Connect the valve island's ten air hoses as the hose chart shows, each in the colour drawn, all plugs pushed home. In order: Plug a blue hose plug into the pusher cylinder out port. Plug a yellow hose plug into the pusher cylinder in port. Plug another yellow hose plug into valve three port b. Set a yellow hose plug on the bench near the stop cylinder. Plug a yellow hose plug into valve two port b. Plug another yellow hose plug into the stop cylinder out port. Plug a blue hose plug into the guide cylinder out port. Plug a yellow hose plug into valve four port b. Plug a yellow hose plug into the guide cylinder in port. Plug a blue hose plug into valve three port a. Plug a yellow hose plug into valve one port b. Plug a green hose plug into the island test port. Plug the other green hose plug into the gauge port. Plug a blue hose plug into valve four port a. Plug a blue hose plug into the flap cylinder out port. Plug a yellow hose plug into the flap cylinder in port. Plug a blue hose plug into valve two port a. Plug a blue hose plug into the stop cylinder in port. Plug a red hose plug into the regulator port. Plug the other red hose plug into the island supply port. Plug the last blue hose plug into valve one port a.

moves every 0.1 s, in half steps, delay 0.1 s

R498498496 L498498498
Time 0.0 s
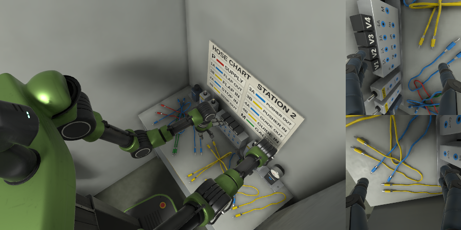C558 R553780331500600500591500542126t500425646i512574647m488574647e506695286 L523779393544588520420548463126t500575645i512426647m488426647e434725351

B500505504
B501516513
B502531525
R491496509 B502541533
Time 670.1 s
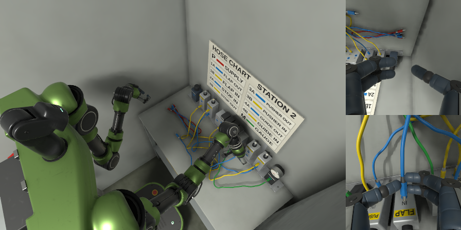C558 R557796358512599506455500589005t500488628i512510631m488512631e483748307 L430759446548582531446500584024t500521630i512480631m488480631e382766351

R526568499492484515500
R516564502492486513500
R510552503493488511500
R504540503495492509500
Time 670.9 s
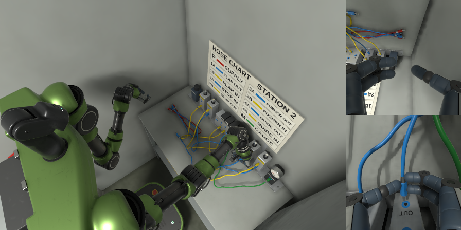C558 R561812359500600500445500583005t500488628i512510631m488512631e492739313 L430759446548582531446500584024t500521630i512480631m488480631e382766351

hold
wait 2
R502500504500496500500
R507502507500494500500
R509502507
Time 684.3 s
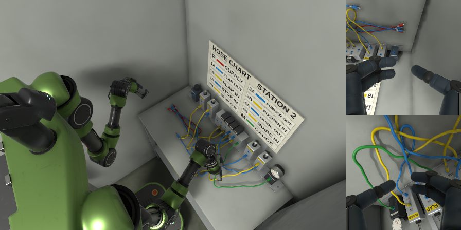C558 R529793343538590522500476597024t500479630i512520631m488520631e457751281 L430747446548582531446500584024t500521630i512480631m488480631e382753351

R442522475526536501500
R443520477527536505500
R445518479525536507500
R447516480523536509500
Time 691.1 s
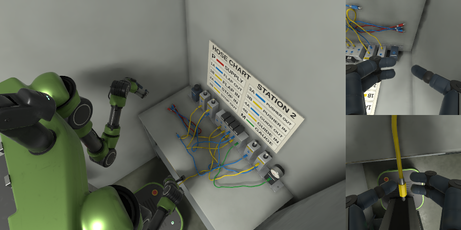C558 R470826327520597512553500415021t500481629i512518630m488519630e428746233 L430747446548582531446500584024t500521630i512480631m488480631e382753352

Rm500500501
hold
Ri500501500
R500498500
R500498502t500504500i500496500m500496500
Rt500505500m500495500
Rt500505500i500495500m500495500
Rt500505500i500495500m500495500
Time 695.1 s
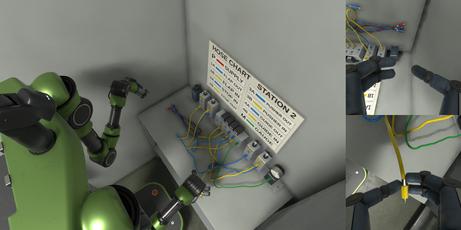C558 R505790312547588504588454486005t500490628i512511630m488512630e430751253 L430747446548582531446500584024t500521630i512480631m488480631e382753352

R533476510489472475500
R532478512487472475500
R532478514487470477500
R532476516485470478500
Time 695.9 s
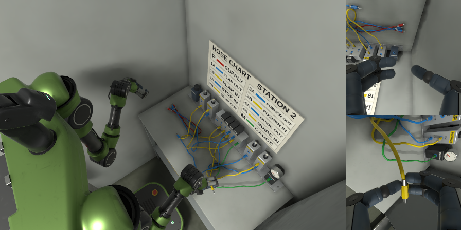C558 R518782318567573512569433526005t500490628i512511630m488512630e435752255 L430747446548582531446500584024t500521630i512480631m488480631e382753352

hold
hold
hold
hold
hold
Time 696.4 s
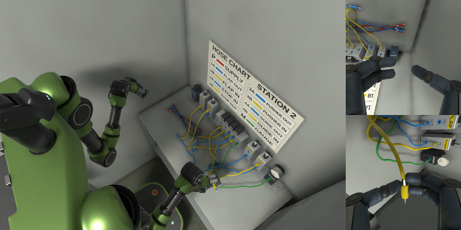C558 R520781319569571513565431533005t500490628i512511630m488512630e437752256 L430747446548582531446500584024t500521630i512480631m488480631e382753352

R511494505493490495500
R524490511487478490500
R531488518480470488500
R533488520476470489500
R533490520477470491500
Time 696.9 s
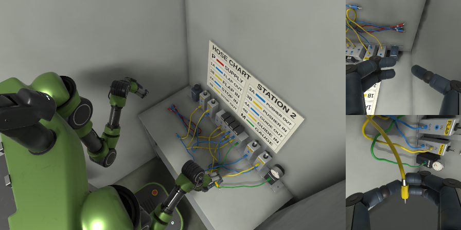C558 R523779321571569516557431545005t500490628i512511630m488512630e439753258 L430747446548582531446500584024t500521630i512480631m488480631e382753352

R531494520475470493500
R531498520475470495500
R529500523473470497500
R529500523474470499500
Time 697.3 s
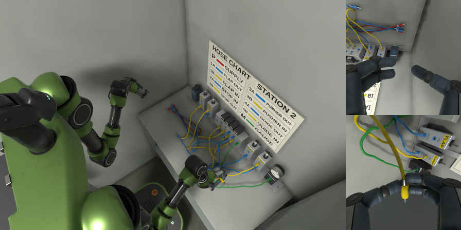C558 R529778325570569518544438565005t500490628i512511630m488512630e444753263 L430747446548582531446500584024t500521630i512480631m488480631e382753352

R527502523474470501500
R527502523474470503500
R525502525476470505500
R525502523477470507500
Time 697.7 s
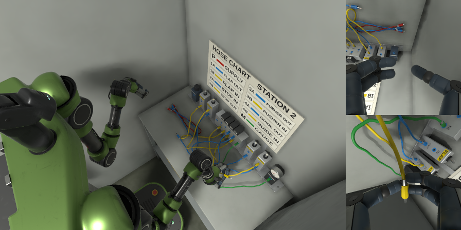C558 R535779329566572520530450581005t500490628i512511630m488512630e449753270 L430747446548582531446500584024t500521630i512480631m488480631e382753352

R525504523475470507500
R525504523475470509500
R525504523475470511500
R525504523478470515500
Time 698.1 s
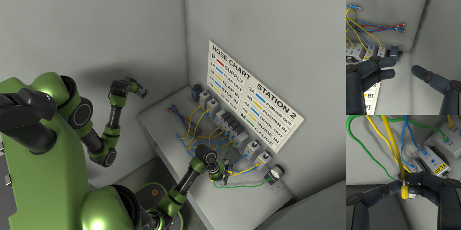C558 R540780335557580520514467593005t500490628i512511630m488512630e456752278 L430747446548582531446500584024t500521630i512480631m488480631e382753351

R523506525478472517500
R523506525478472517500
R524508527478472517500
R524508527480470517500
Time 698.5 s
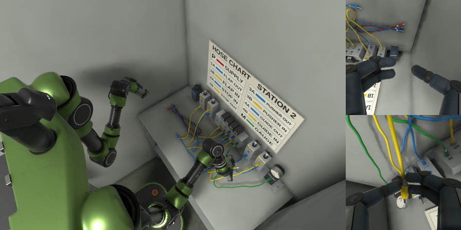C558 R544782339545588517499481598005t500490628i512511630m488512630e464749286 L430747446548582531446500584024t500521630i512480631m488480631e382753351

R522512528482470518500
R522514530482470520500
R522516530482472520500
R524518531482472520500
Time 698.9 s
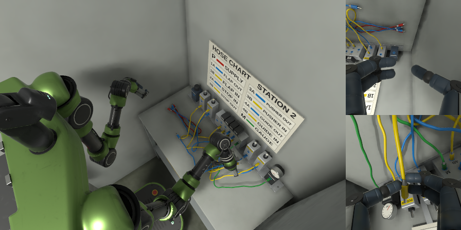C558 R548784344533593514484491598005t500490628i512511630m488512630e469747291 L430747446548582531446500584024t500521630i512480631m488480631e382753351

R524522531482472520500
R524526531485470522500
R526530531487470522500
R531538534488470520500
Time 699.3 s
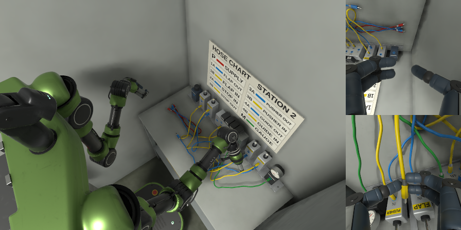C558 R552788350518598508467499594005t500490628i512511630m488512630e477741300 L430747446548582531446500584024t500521630i512480631m488480631e382753351

R535544536490468515500
R532544530493472511500
R527538523495478509500
R520528516499486506500
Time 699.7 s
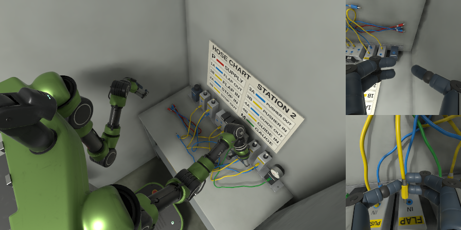C558 R558796356506600503450500586005t500490628i512511630m488512630e486733308 L430747446548582531446500584024t500521630i512480631m488480631e382753351

R514518512499490504500
R507508505
hold
hold
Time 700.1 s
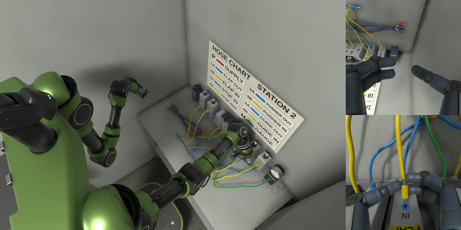C558 R561801359502600501443500582005t500490628i512511630m488512630e490728312 L430747446548582531446500584024t500521630i512480631m488480631e382753351

hold
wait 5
R502498498500498500500
R506500499
R508500501
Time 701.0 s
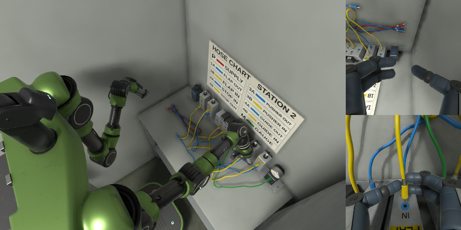C558 R561801359502600501443500582005t500490628i512511630m488512630e491728312 L430747446548582531446500584024t500521630i512480631m488480631e382753351

R508500503
R506498503
R506496503
R506496503
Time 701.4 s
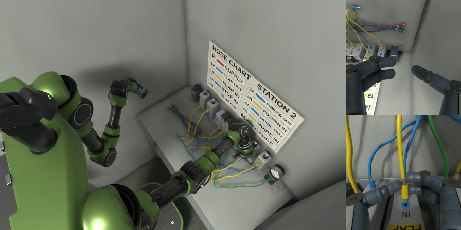C558 R563801360502600501443500582005t500490628i512511630m488512630e492726313 L430747446548582531446500584024t500521630i512480631m488480631e382753351

R506498503
R506498503
R506498503
R504496503
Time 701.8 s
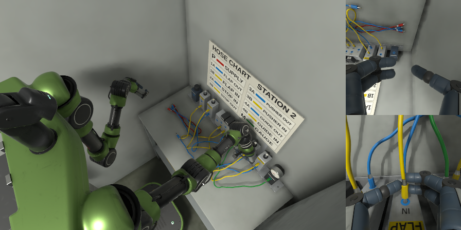C558 R564801361502600501443500582005t500490628i512511630m488512630e494724315 L430747446548582531446500584024t500521630i512480631m488480631e382753351

R504496501
hold
hold
hold
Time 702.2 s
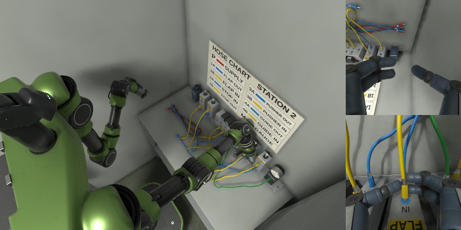C558 R565801361502600501443500582005t500490628i512511630m488512630e495722315 L430747446548582531446500584024t500521630i512480631m488480631e382753351

R502496502
R504496501t500516489i500487493m500485492
R506496503502500498500
R508496503
R507496505
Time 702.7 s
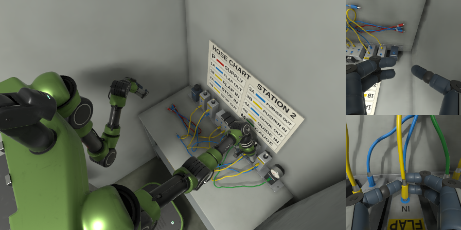C558 R565801362502600501443500582005t500490627i512511630m488513631e495722316 L430747446548582531446500584024t500521630i512480631m488480631e382753351

R506494503
R507494505
R509494505
R509494505
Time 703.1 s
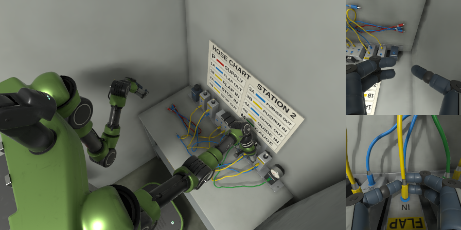C558 R566801362503600502443500582005t500490627i512511630m488513631e496720317 L430747446548582531446500584024t500521630i512480631m488480631e382753351

hold
hold
R509494505
R511496507
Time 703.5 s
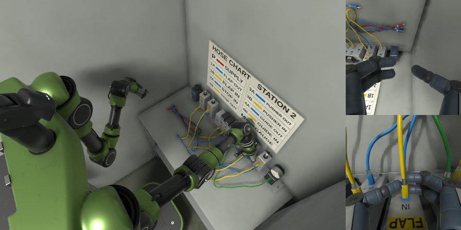C558 R566801362503600501443500582005t500490627i512511630m488513631e497719317 L429747446548582531446500584024t500521630i512480631m488480631e382753351

R513494506
hold
hold
R506494503
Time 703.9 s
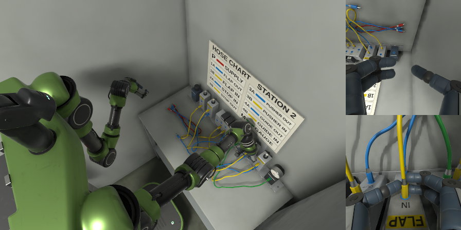C558 R567801363503600502443500582005t500490627i512511630m488513631e498718318 L430747446548582531446500584024t500521630i512480631m488480631e382753351

hold
hold
hold
R502494502
R500494498
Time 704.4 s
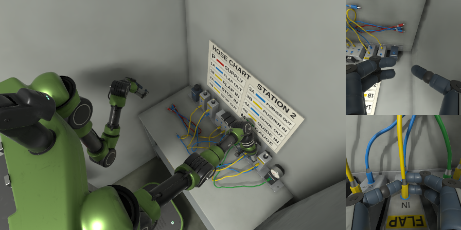C558 R567801363503600502443500582005t500490627i512511630m488513631e498717318 L429747446548582531446500584024t500521630i512480631m488480631e382753351

R498494496
R495494495
hold
hold
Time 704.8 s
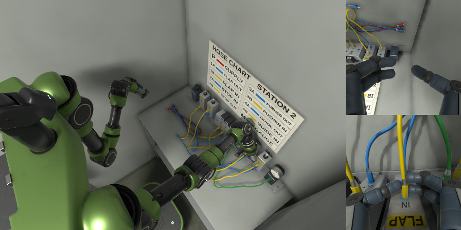C558 R567801363503600502443500582005t500490627i512511630m488513631e496720317 L430747446548582531446500584024t500521630i512480631m488480631e382753351

hold
Rt500515489
Rt500510493i500491495m500489494
R498496498t500501499i500499499m500497498
Rt500493502i500505501m500503500
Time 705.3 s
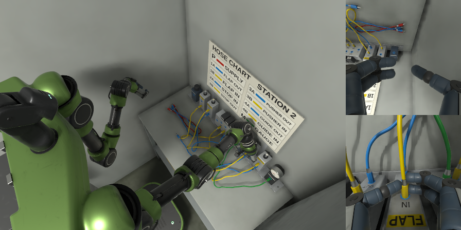C558 R567801362503600502443500582005t500490628i512511630m488513631e496720317 L430747446548582531446500584024t500521630i512480631m488480631e382753351

Rt500493502i500506501m500504500
Rt500493502i500505500m500504499
R498498496t500497501
Ri500501500m500501500
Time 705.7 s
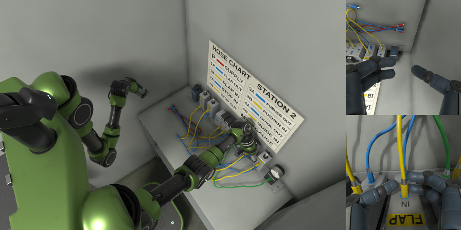C558 R567801362503600502443500582016t500483629i512516631m488516631e496720317 L430747446548582531446500584024t500521630i512480631m488480631e382753351

hold
Ri500499500m500499500
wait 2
R496488497 L506506497498494498500
R493474495502500498500 L514518498493488495500
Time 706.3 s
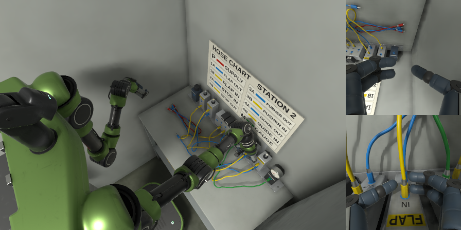C558 R567801362503600502443500582018t500482630i512517631m488517631e496720317 L430747446548582531446500584024t500521630i512480631m488480631e382753351

R487458490503500496500 L528532499489480491500
R480448482503500496500 L538542497485474490500
R473444475 L544548499482470488500
R470446468500502500500 L544552499480468486500
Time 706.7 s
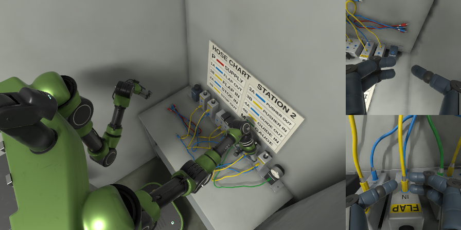C558 R565794361505600503443500582018t500482630i512516631m488517631e492727312 L434752446548582531437507577024t500521630i512480631m488480631e382753352

R471456465498504502500 L542552501480468486500
R476468467499506504500 L542552501480468486500
R483478474499506504500 L542552499480468486500
R487486479 L540552497480468486500
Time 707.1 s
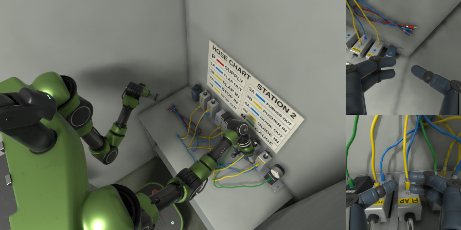C558 R560786356505600503444500583018t500482630i512516631m488517631e486733307 L442762446549582531424522561024t500521630i512480631m488480631e384753356

R492490487498502502500 L538552497480470486500
L534548502480470488500
R498498496 L533546504479468491500
L533546504477468493500
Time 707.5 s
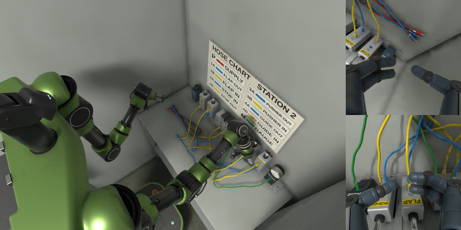C558 R558784353503600503446500584018t500482630i512516631m488517631e486734306 L449772447549581531416535542024t500521630i512480631m488480631e387753360

L531544506475468497500
L531542506474470501500
L529540504474470503500
L527542505476470503500
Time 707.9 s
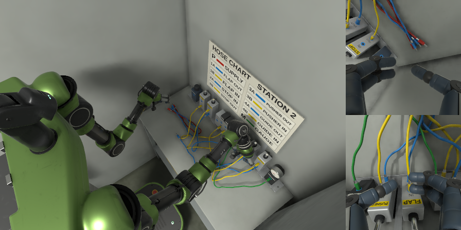C558 R558784353503600502446500584018t500482630i512516631m488517631e486734306 L456781448544585527410542515024t500521630i512480631m488480631e394752368

L527546505478468501500
L529550504480466499500
L531558506481466496500
L533566508480466499500t500499500
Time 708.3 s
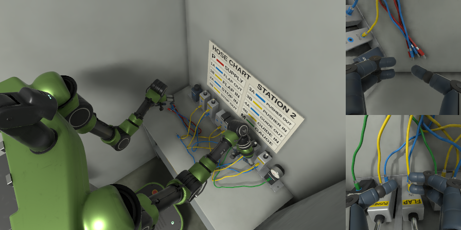C558 R558784353503600502446500584018t500482630i512516631m488517631e486734306 L461789449539589524409542494024t500521630i512480631m488480631e399751373

L535570510480468504500i500501500m500501500
L535570508479470511500
L529564506481476512500t500497498i500502499m500502499
L523552503484482514500t500499500i500501500m500501500
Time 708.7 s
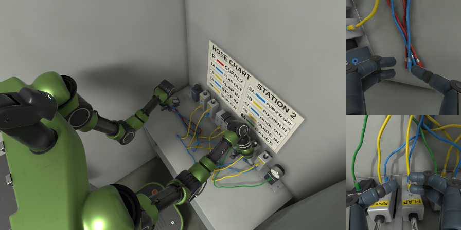C558 R558784353503600502446500584018t500482630i512516631m488517631e486734306 L467802451533592520412537470023t500520630i512480631m488480631e406748381

L514536502487488512500
L510522501491492509500t500501501
L504510500495496505500
hold
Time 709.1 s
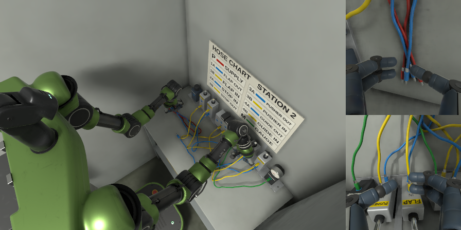C558 R558784353503600502446500584018t500482630i512516631m488517631e486734306 L470810451523596514413527459021t500520629i512481630m488481630e413744388

hold
hold
L500504496499498504500t500497500i500503500m500503500
L500512496495496507500t500498499i500501500m500501500
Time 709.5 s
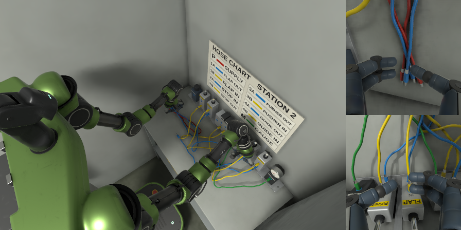C558 R558784353503600502446500584018t500482630i512516631m488517631e486734306 L470811451522597513413526458021t500520630i512481630m488481630e414744388

L501524496492496513500t500497500i500503500m500503500
L501530496488496516500t500498499i500502499
L500530496488498518500t500499500i500502500
L498526498490498515500t500498499i500502499m500502499
